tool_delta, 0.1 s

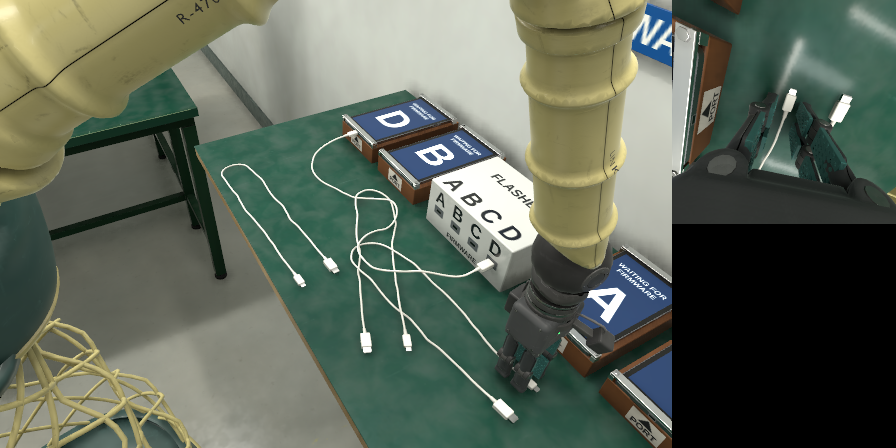R 273 661 420, -1 100 0, -81 -1 -58, 27. Base. Camera 1503, 0 67 74, 100 0 0

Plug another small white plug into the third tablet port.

R501501503501501500500 B500500500
